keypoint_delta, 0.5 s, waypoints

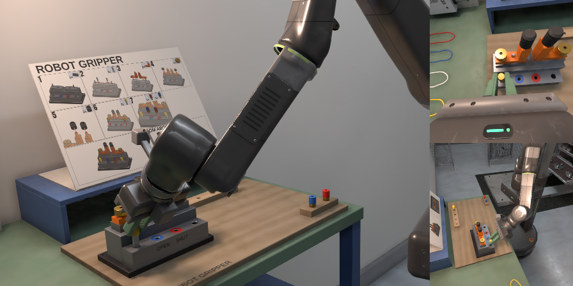R -160 351 831, -45 75 49, 73 0 68, 14. Base. Camera 1308, -2 25 97, 100 6 0

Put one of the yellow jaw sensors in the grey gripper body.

R500516500511499510489499490 B500500500
